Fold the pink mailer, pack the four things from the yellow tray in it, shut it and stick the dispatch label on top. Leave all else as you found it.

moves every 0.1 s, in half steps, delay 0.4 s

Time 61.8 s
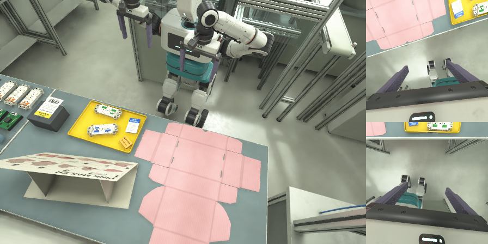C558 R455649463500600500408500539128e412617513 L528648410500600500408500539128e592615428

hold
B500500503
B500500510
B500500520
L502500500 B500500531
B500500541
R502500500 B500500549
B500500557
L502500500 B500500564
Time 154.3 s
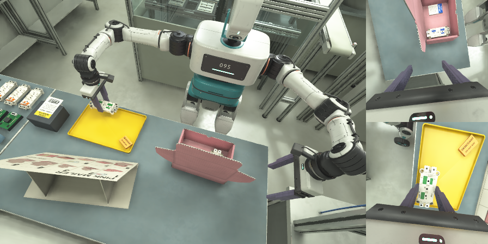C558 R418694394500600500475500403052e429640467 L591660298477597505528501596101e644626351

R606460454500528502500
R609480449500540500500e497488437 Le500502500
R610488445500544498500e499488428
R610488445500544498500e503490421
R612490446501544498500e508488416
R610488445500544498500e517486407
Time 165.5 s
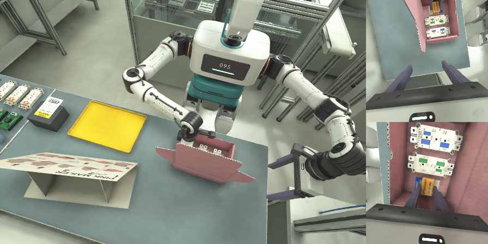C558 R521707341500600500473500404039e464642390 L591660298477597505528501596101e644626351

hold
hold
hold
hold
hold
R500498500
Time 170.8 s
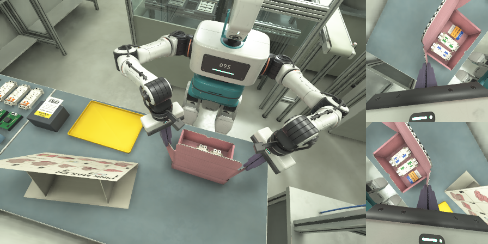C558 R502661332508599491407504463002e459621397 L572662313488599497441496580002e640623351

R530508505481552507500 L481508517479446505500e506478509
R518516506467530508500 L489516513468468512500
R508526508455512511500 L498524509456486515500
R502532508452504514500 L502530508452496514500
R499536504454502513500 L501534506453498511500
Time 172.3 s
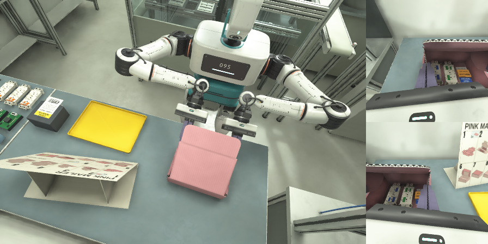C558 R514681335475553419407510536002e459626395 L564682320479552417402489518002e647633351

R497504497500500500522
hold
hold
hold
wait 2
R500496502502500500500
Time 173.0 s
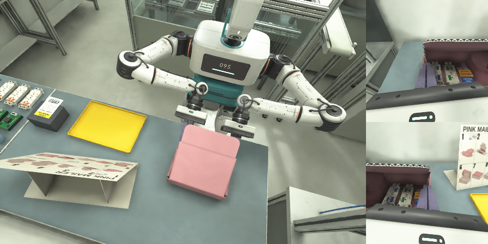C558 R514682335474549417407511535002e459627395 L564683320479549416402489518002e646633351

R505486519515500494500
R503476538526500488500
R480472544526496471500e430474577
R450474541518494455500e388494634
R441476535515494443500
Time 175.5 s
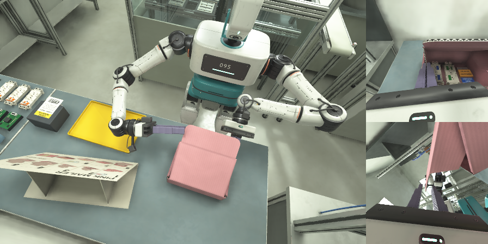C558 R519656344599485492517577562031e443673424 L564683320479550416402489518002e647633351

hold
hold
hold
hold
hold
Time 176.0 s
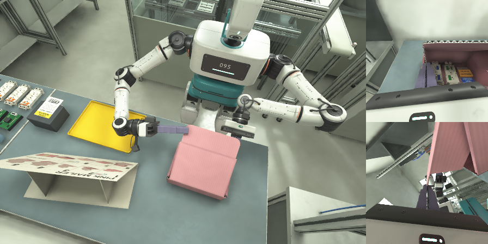C558 R520656343598485491517577562002e443673424 L564683320479550416402489518002e647633351

L500500498498500500522
hold
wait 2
L501496506503500497500
L508486525517500496500
R500504502492498502500 L521476536531502499500e540460521
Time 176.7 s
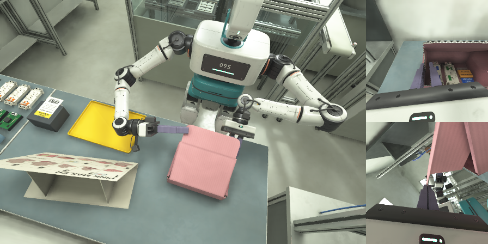C558 R520656343598485490518577561002e443673424 L564683320479550416402489518024e647633351

R502514508469498509500e517524494 L547472524537504516500e607470552
R503524514447498517500e529544491 L567472504541504531496e659502587
R505536513427498522500e538550489 L574460492540504540500e662522617
R504546509408498526500e532538488 L570436485535506543487
R500552502398498529500 L543408481524502531500
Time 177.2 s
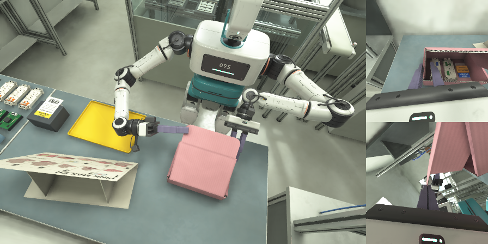C558 R520657344599487492515583553002e444675424 L569678325476564427403483517024e658627357

R499556494395500532500 L508390484513498513500
R497558486395500532500 L453422495522492499500
R495556481395500532500 L407476506540484494500e387428408
R494550477402500528500 L382514512551478492500e358430407
R494542475413500525500 L379526517553476491489e347448422
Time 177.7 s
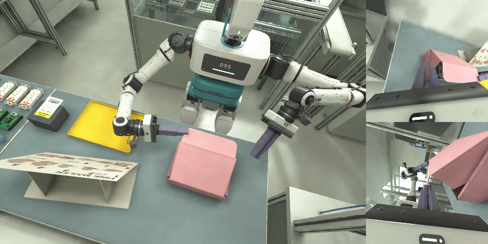C558 R520669346600506495493596473002e451684422 L583658322454571446413451510011e684629378

R495536481432502518500 L379528519551478492500e347470438
R497532488452502514500 L381530519550478492500e349486454
R501528494469502508500 L407540514540482494500e384504472
R501520498481500505500 L442552508524490498500
R502514501488502501500 L476558502510496500500
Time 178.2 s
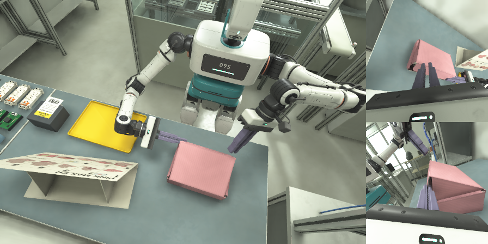C558 R519681342596522483476540412002e454689425 L553658325467591476412461473011e647614356

R503514503 L494556499
R503510503496500499500 L500538498
L502516500
hold
hold
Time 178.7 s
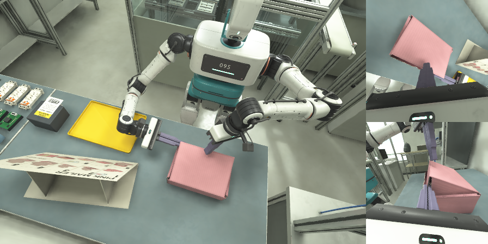C558 R519687342595523479474524407002e454692428 L538672328472596494413472458000e629618350

R502500500498500499515 L500500498
R502500501498500499511
R503498505 L500502500
R504498509
hold
R498500500
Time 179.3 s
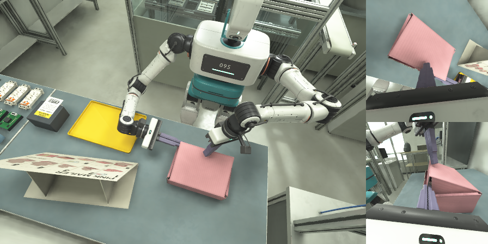C558 R519688342595523479474523406002e454692428 L539674327472596493414472458000e630620350

R482494502
R463490509e482484511
R449488512
R447486509501500504500 L500504502
R469480491505496528500 L501518506
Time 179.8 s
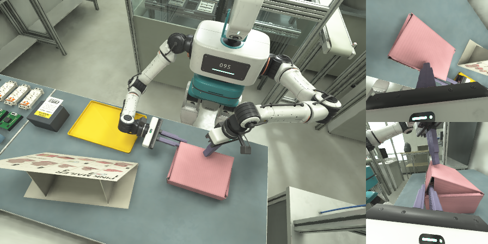C558 R519687343595523479474522406013e454693430 L539674327472596493414472458000e630620350

R493474471507494554496 L502532510
R500474459508492566500 L502544510
R498482459508492568500 L502546508
R498494459508494568505 L503542503
R500506457508494566500 L502538500
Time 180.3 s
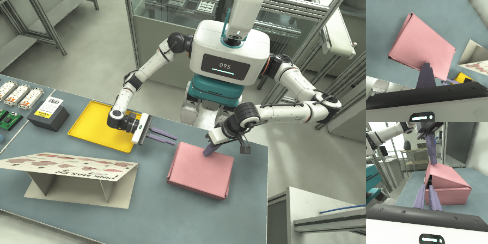C558 R509683343591536481473520406013e448681424 L539676328472596493414472458000e631621350

R502520456508494566500 L500532498
R502530456506492566500e554416427 L499526496
R502532456506492566500e561410436 L499520496e500502500
R496530460507494562503e571422444 L500518500
R498526476504496540503 L501512504
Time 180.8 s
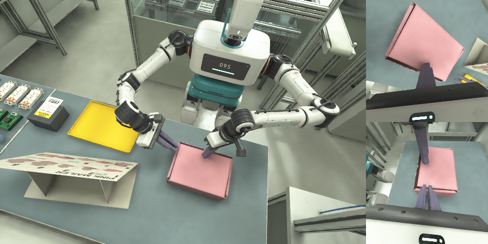C558 R509681332553584492470510405008e456658398 L539687330472596494414472458000e632626349

R500522492499498515495 L502508508
R500526498 L503506512
R500528500 L504506516502500500500
R500534502 L503508514
R500540502 L501508506
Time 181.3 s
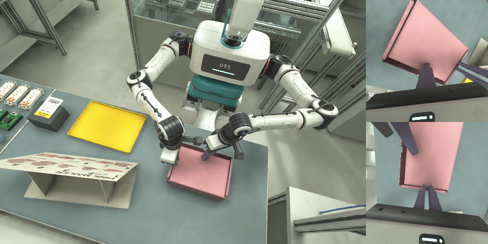C558 R509689323506600499473501404011e470643387 L539690330471595493414471458000e632627349

R500542502 L501500504
R500538502 L506490499503502497500
R500522502 L527480477504506491500
R500500502 L553472454504512485500
R500478502 L569480444505516480500
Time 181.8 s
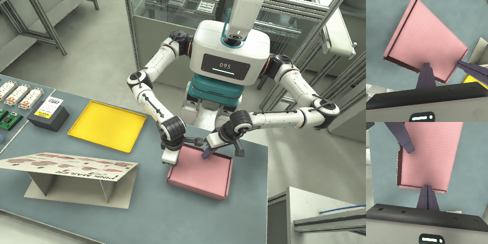C558 R509690323506600496473498404003e469644387 L540690331471595492414470458000e633626349

R495456505500500498500e491466504 L573490443505518480500e500488502
R456460529492500502500e444470534 L571504446505518480500
R410478553484500504509e398496570 L566516449504516481500
R388490566483500504500e388508591 L540524470501510487500
R386490567484500504515 L514522488
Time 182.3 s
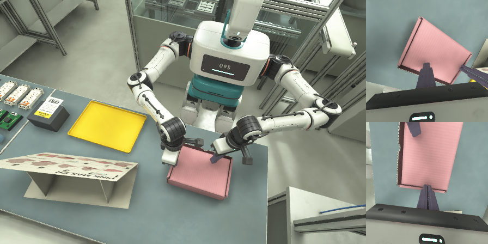C558 R508687323506600498473500404002e469641387 L552685322482598498407483466000e634624350

R389488568485500506500 L504526499
R386488567483500506508 L500528500
R386490567483500506500 L500534500
R388492564485500506505 L500540502501500498500
R387496562485500506500 L500540502
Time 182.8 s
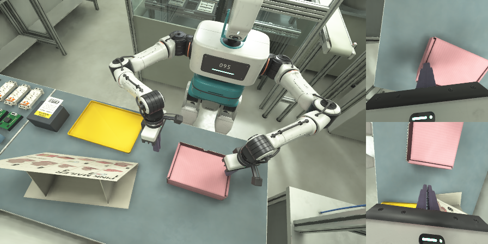C558 R483681337502599483473484405017e442641411 L563689313492600502403493475000e634626349

R387498562485500506506 L500536502
R387500562485500506500 L500518502
R389500562483500506505 L500498502
R387500562483502508500 L500476502
R388498566483502508506 L498454499501504506500
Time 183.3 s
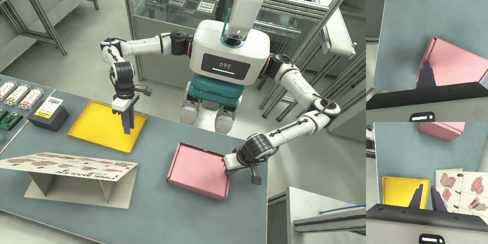C558 R452678356496594466475467409033e429643447 L563690314493600500403493475000e634626349

R389498568483500506500e531476610 L485440479504528524500
R388500566481500507505 L474440461508554541500
R388500564481500507500 L473444455507564548500
R388502566483500506506 L475450463505560544500
R388500566483500506500 L482466478503540530500
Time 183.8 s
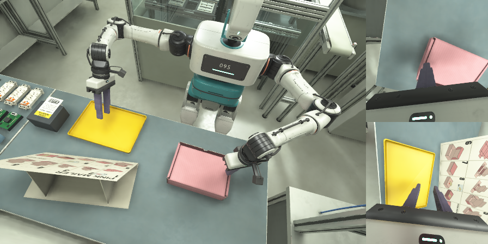C558 R421678374490587452477451416044e433637482 L563683313490599502403491480000e634625349

R386500567483502506505e518512531 L489486490501520514500
R388500566482502509500 L497496495
R390500566482500509506 L500500498
R394500565483500508500
R405500556487500505500
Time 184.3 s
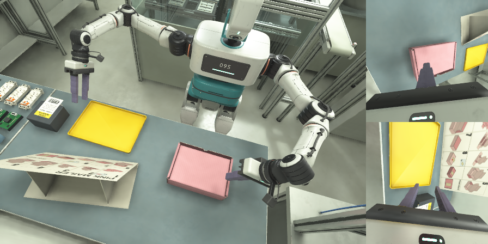C558 R391678392486577437480436426060e441636497 L557670304461590520413457523000e628628348

R437500536491500504500
R471500515
hold
R498500500500502502500
hold
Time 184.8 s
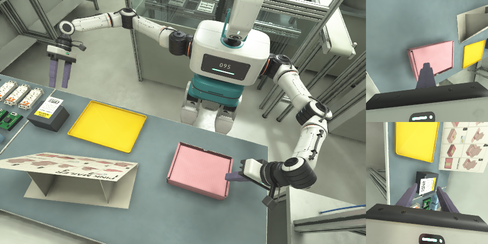C558 R363677408482565426483424437066e439641495 L557670304460590520413456524000e628628348

hold
R496522476
R491542455500502500500
R490544451
R490536459
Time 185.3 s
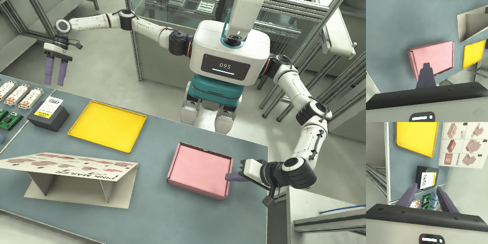C558 R361677409481564426484423438066e439641495 L557670304460590520413456524000e628628348

R492530465
R493526471
R494516483
R498508492500500500460
R500504498500500500460
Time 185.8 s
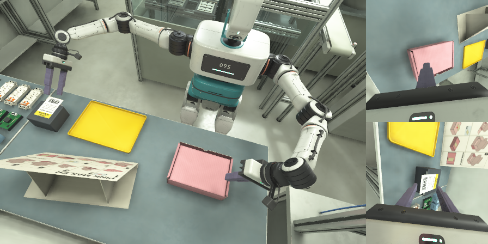C558 R358687399480564426484423438066e435642487 L557670304460590520413456524000e628628348

R500500500500500500460
hold
R500500500
R500500500500500500460
R496496491498500500471
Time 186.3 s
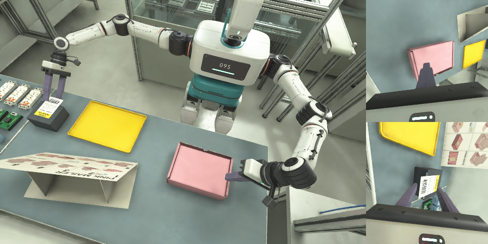C558 R358690395481564426484423438066e434642485 L557670304460590520413456524000e628628348

hold
R498502500
R498494499
R497484497
R496474491
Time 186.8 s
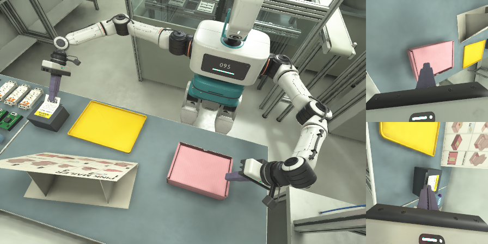C558 R358690395481564426484423438000e434642485 L557670304460590520413456524000e628628348

R496470484500502500500
R495464481
R501456477
R525434484
R557414490502500500500
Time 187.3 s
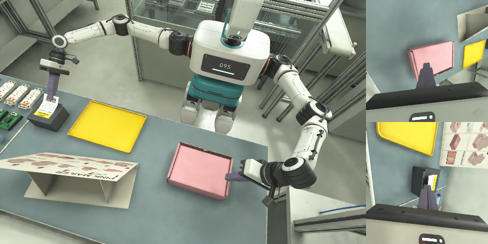C558 R357686394481564426483423438000e434641484 L557670304460590520413456524000e628628348

R590420490
R611442483504500499500
R621462473e518502539
R625474464503498497500
R625488453503498497500
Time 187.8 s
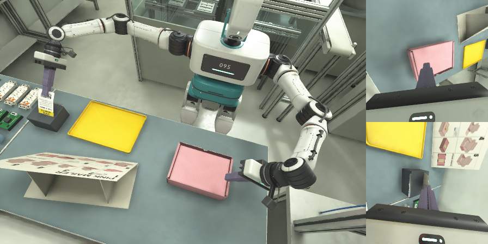C558 R365668390480565427483424437000e436640488 L557670304460590520413456524000e627628348

R623498446503498497500
R622502442503498497500
R620502442505498497500
R620502442
R620502442503500497500
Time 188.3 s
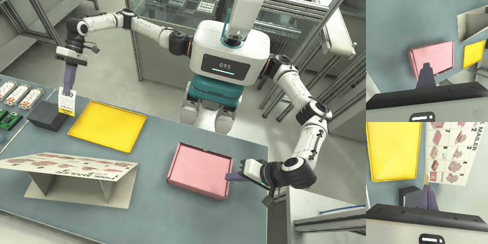C558 R398660381480567429483426435000e439639494 L557670304460590520413456524000e627628348

R620502442505500497500
R620502442
R618502443504498499500
R618500445504498499500e485500370 Le500498500
R620500442503500497500e497492361
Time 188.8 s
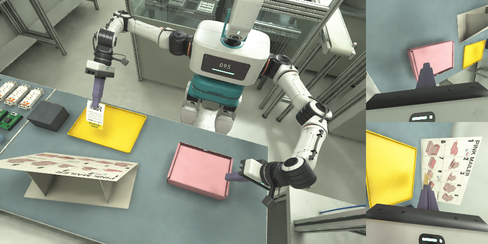C558 R431661365481570432481429432000e432638478 L557670304460590520413456524000e628628348

R618500443504500499500e512490353
R618502443504500499500e528484353
R620502442503500497500e544482358
R620500444503498497500
R620502444504498499500
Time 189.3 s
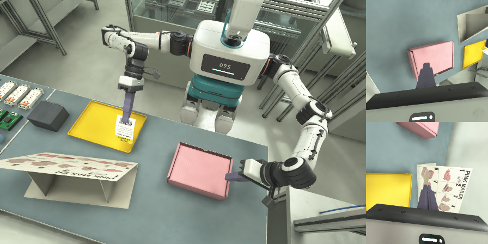C558 R464661349482573434481432429000e430638442 L557670304460590520413456524000e628628348

R621504446
R623504448502500500500
R625506453
R624508458e599482425
R618510459
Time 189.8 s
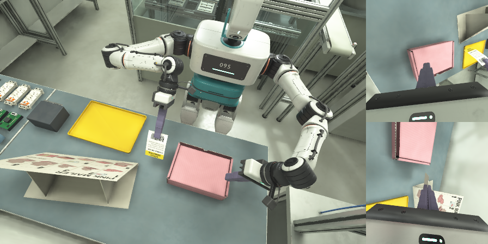C558 R497661334483576437480435427000e447633406 L557670304460590520413456524000e628628348

R607510464
R571506479
R533502490
R509500496
hold
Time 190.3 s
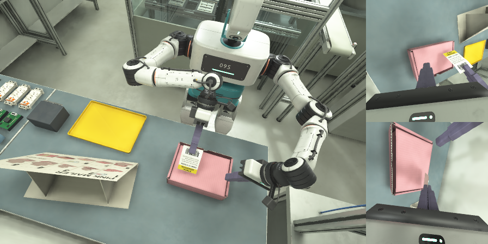C558 R530664322482577438480436426000e475630385 L557670304460590520413456524000e627628348

hold
hold
R497518488 L479508505
R495536479 L457516510
R495538487 L449520512
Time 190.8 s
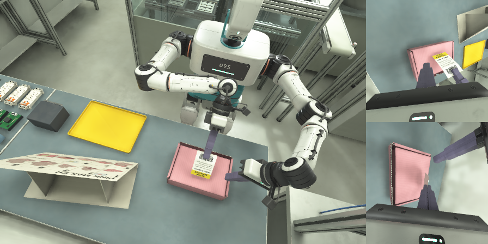C558 R537664320483577438480436426000e478630384 L557670304460590520413456524000e627628348

R500530502 L451520512e475502500
R507526519 L454520513
R509528527 L454522513
R507532527 L457530510
R506536525 L463538509
